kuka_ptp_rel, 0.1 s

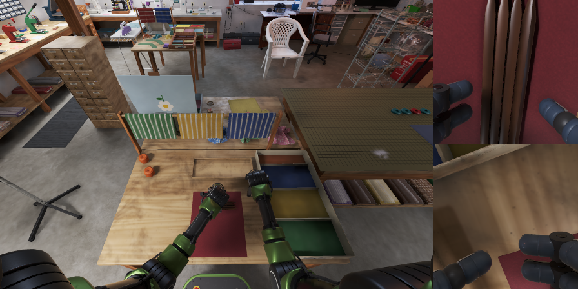R joints -7 4 91 -15 -58 -156, 556 -189 76, 0 1 -100, -97 23 0, 22, tips 0 -20 130, 12 19 131, -12 19 131. L joints -33 5 84 -25 -57 -139, 498 -5 42, 0 0 -100, 100 0 0, 58, tips 0 38 146, 12 -37 147, -12 -37 147. Torso joints 736. Base. Head 0 48. Camera 112 -1 941, 67 0 -74, 0 -100 0

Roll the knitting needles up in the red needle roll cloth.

R: GRIP(21.8)
L: PTP_REL {A1 0.02, A2 0.05, A3 0.00, A4 0.03, A5 -0.03, A6 -0.05}
L: GRIP(58.7)
